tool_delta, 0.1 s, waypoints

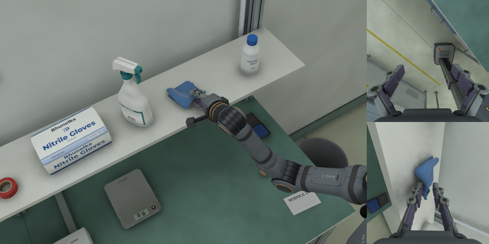R -18 996 799, -44 47 77, -24 -88 41, 24. L 20 1000 8, 0 100 0, 27 0 96, 106. Camera 1469, -5 82 57, 100 6 0

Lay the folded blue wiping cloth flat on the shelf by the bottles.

R500497456499500500526 L500500500500500500500
